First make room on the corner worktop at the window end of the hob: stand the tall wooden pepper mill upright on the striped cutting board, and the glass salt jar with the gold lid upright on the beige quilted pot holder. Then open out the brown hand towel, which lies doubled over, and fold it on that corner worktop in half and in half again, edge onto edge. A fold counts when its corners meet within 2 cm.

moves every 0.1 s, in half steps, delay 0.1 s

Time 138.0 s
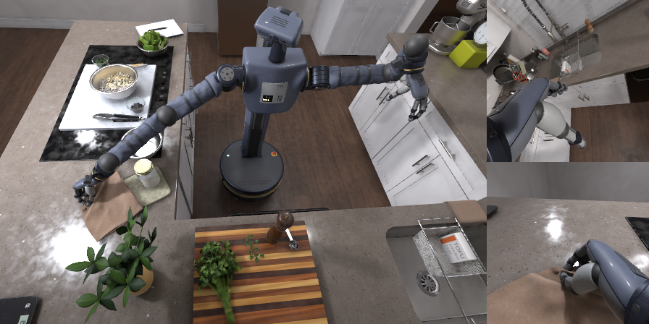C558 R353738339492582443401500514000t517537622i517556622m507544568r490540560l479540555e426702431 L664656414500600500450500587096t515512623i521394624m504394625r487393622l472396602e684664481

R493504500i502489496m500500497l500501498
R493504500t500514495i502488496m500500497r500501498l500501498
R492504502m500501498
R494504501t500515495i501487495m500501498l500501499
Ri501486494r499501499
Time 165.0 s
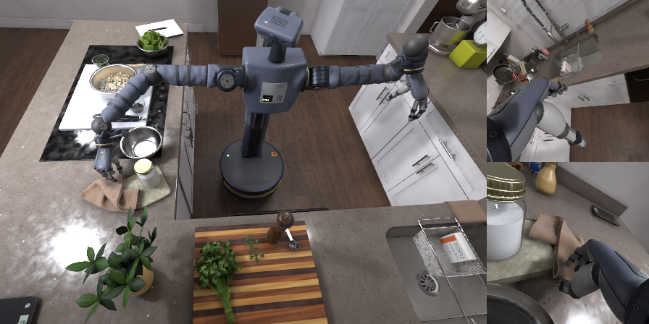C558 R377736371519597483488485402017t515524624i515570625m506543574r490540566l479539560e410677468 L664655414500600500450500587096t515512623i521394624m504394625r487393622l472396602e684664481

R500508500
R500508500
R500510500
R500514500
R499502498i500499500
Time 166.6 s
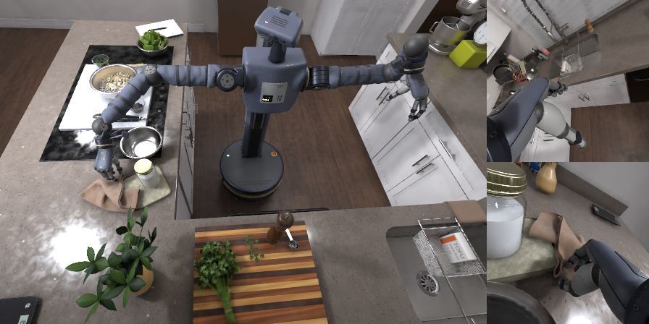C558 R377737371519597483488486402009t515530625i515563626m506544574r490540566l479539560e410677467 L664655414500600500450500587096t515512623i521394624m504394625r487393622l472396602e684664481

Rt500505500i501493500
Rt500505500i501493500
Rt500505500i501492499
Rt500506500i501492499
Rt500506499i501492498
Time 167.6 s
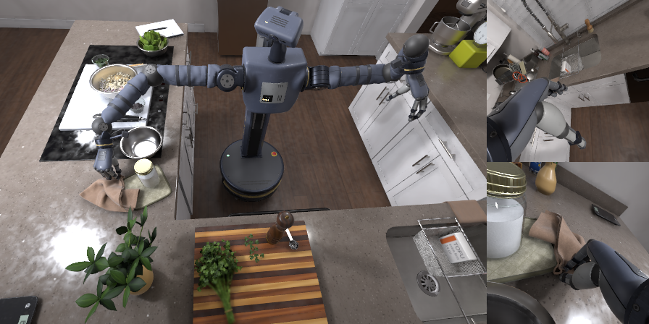C558 R377737371519597483488485402000t515537625i516555626m506544573r490540565l479539559e410677467 L664655414500600500450500587096t515512623i521394624m504394625r487393622l472396602e684664481

Rm500500497r500500497
Rm500500497r500500497l501501497
Rm500500497r500500497
Rm500500497r500500497l500500498
Rm500500497r500500497l500500498
Rm500500497l500500498
Rm500500497r500501498l500501498
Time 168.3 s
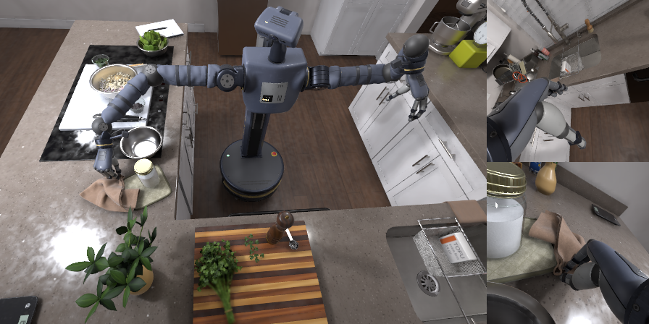C558 R377737371519597483488485402000t515537625i516554626m506544567r490540559l479539554e410677467 L664655414500600500450500587096t515512623i521394624m504394625r487393622l472396602e684664481

hold
Rm500501498l500501499
Rr499501499l500501499
hold
Rr500501499l500501499
Rr500502499
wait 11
R496486498502512499500
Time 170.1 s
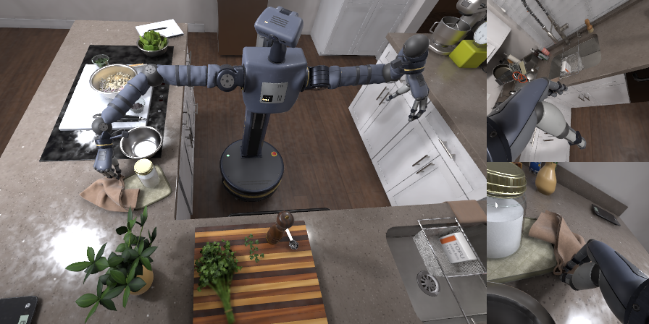C558 R377737371519597483488485402000t515537625i516554626m506545563r490543556l478542551e410677467 L664655414500600500450500587096t515512623i521394624m504394625r487393622l472396602e684664481

R490470495501524497500
R482454490500536496500
R474448488498546497500
R464452482496552498500t503525490i505475489
R457460479496554498500e512448481
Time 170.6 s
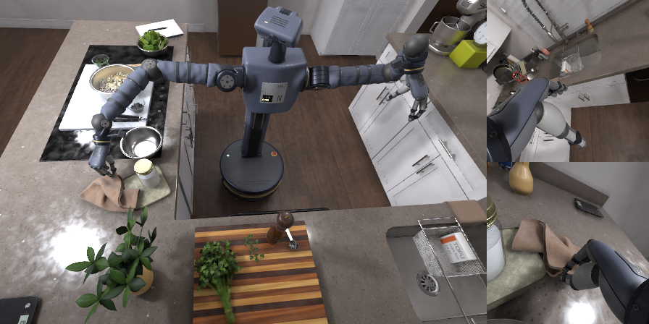C558 R373729369517596479463486408000t514538625i516554626m506545563r490543556l478542551e410670469 L664655414500600500450500587096t515512623i521394624m504394625r487393622l472396602e684664481

R453470477493554497500e516446465
R453476477492550498500e520446453
R460480480495542499500
R469484484496530500500
R485492491497516499500
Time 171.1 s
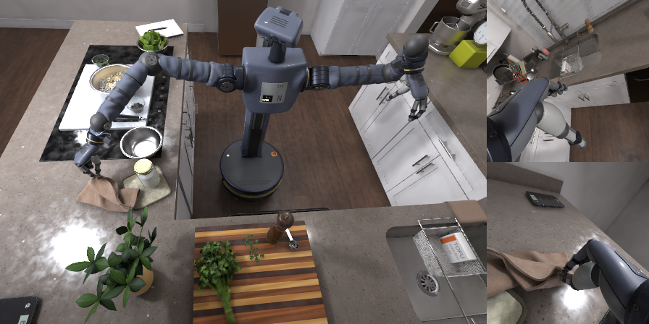C558 R360720362506595468425483436000t513538625i516553626m507545563r490543556l478542551e416656458 L664655414500600500450500587096t515512623i521394624m504394625r487393622l472396602e684664481

hold
R498498501500502500500
hold
R500500500
hold
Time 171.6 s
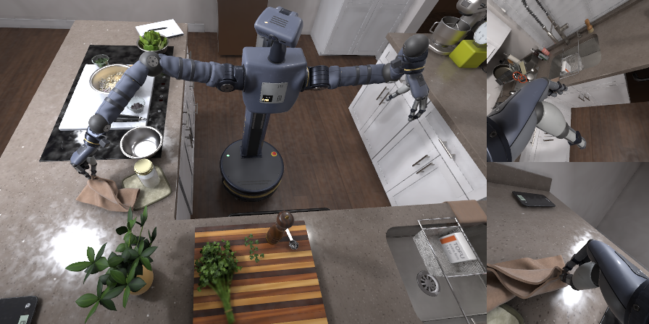C558 R359720362505594467422483440000t513538625i516553626m506545563r490543556l478542551e416655457 L664655414500600500450500587096t515512623i521394624m504394625r487393622l472396602e684664481

hold
Re491516512
Re486526520
Re488526519
Re489528516
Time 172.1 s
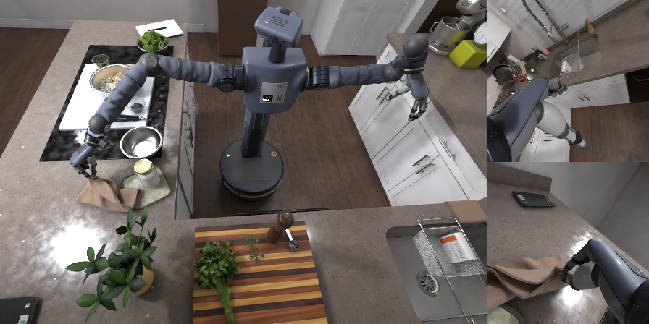C558 R359720361505594467422483440000t513538625i516553626m507545563r490543556l478542551e415658459 L664655414500600500450500587096t515512623i521394624m504394625r487393622l472396602e684664481

Re488534519
Re488536515
Re491536515
Re491542515
Re491546512
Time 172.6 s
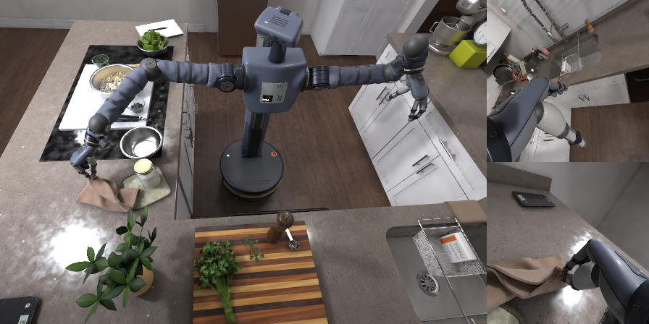C558 R359720362505594467422483440000t513538625i516553626m506545563r490543556l478542551e412666463 L664655414500600500450500587096t515512623i521394624m504394625r487393622l472396602e684664481

R500500500e494542509
Re496542509
R496498498498500501500e495552503
R480500491497504502500e502596480
R465504481497510502500
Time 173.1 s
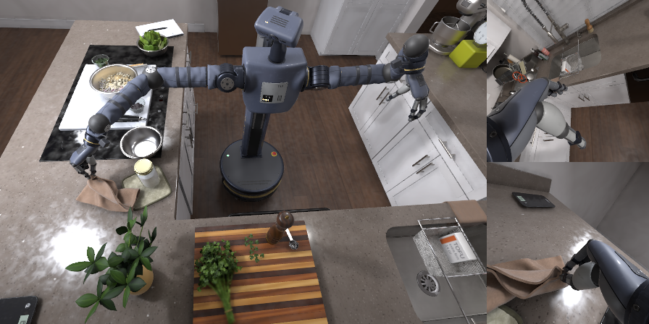C558 R358719361504594466422482441000t513538625i516553626m507545563r490543556l478542551e410679465 L664656414500600500450500587096t515512623i521394624m504394625r487393622l472396602e684664481

R460512473496512500500
R460510466494510501500
R464514468495510503500
R469518472495512503500
R474524476495510503500
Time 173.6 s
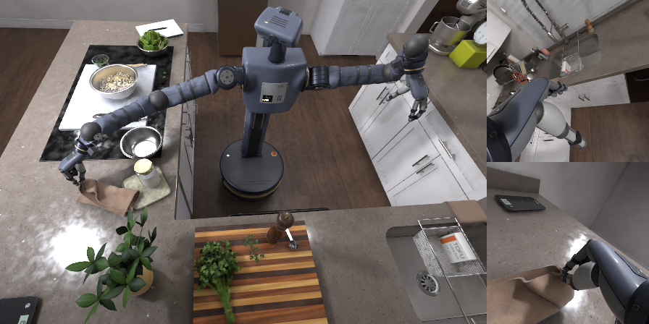C558 R348722354500593462416479449000t513538625i516554626m507545563r490543556l478542551e415697449 L664655414500600500450500587096t515512623i521394624m504394625r487393622l472396602e684664481

R479528478496508505500
R484530477496508505500
R487528480498508504500
R493518488
R497506495498502501500
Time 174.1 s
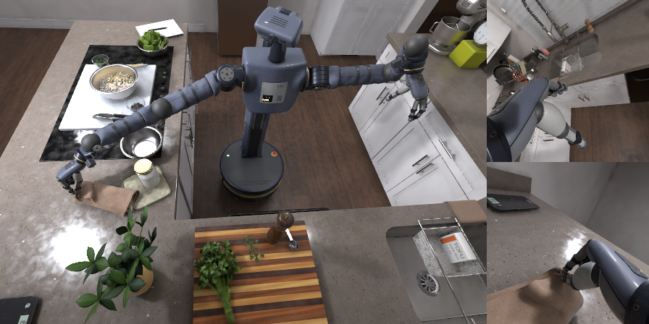C558 R343729347495591459414476456000t513538625i516554626m507545563r490543556l478542551e421698437 L664655414500600500450500587096t515512623i521394624m504394625r487393622l472396602e684664481

R498500501
hold
hold
Rt504515494i503485494m500500502r500499502l500499501
Rt503496498i500506499m500499507r500499503l501498505
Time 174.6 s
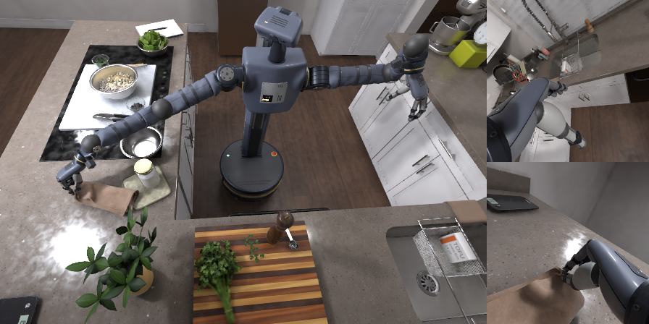C558 R343729347495591459414475456000t513538625i516554626m506545563r490543556l478542551e421698436 L664655414500600500450500587096t515512623i521394624m504394625r487393622l472396602e684664481

Rt502483500i498520500m500499507r500498508l500499506
Rt502480500i498521499m500500506r500499505l501499507
Rm500500505
Rt500494500i500505499m500499503r500500502
Rt500499500m500500502
